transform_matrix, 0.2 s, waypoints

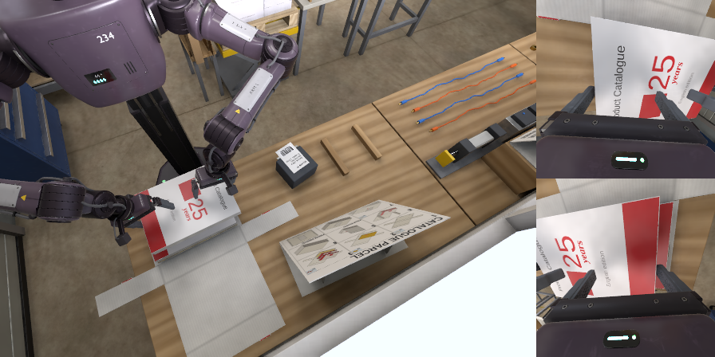R 454 -93 142, 0 29 -96, -1 -96 -29, 110. L 453 105 143, -1 -28 -96, 1 -96 28, 110. Base. Camera 802 128 908, -36 19 -91, 45 89 1
right matrix: 1.000 -0.009 -0.002 0.454 -0.008 -0.956 0.293 -0.093 -0.005 -0.293 -0.956 0.142; gripper: 0.110
left matrix: 1.000 0.010 -0.010 0.453 0.007 -0.960 -0.279 0.105 -0.012 0.279 -0.960 0.143; gripper: 0.110
base: 0.000 0.000 0.000

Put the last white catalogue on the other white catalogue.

right matrix: 1.000 -0.003 0.003 0.455 -0.004 -0.939 0.343 -0.077 0.001 -0.343 -0.939 0.148
left matrix: 1.000 0.004 -0.004 0.453 0.003 -0.943 -0.334 0.092 -0.005 0.334 -0.943 0.149
base: -0.001 -0.031 0.000
